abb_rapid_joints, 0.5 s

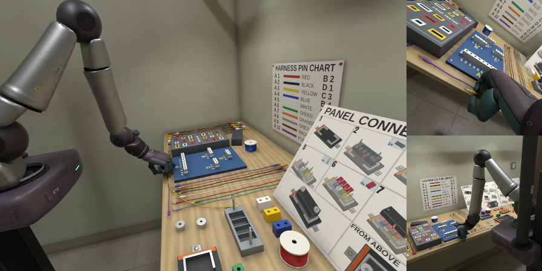R joints -26 45 13 129 -138 38 172, 397 219 -3, 0 12 -99, 100 -1 0, 4, tips 17 32 107, 18 60 107, 6 43 74, -10 40 66, -21 39 60. Torso joints 663. Base. Camera 482 -495 405, 13 93 -35, 98 -18 -12
MoveAbsJ [-26.3,45.5,13.3,128.8,-138.1,37.6,172.2], vmax, fine, tool0;
g_MoveTo 4.3;
Set_thumb [17.5,32.2,106.8];
Set_index [18.2,59.7,107.5];
Set_middle [6.5,43.3,74.1];
Set_ring [-9.6,40.2,66.2];
Set_little [-21.2,38.8,59.6];
Set_torso [663.1];
Set_base [0.0,0.0,0.0];

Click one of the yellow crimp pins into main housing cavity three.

MoveAbsJ [-26.4,45.4,13.3,128.7,-137.8,37.5,171.9], vmax, fine, tool0;
g_MoveTo 8.4;
Set_thumb [17.8,32.2,106.5];
Set_index [16.2,68.7,110.4];
Set_middle [6.4,43.5,73.7];
Set_ring [-9.7,40.2,66.3];
Set_little [-20.9,38.9,59.6];
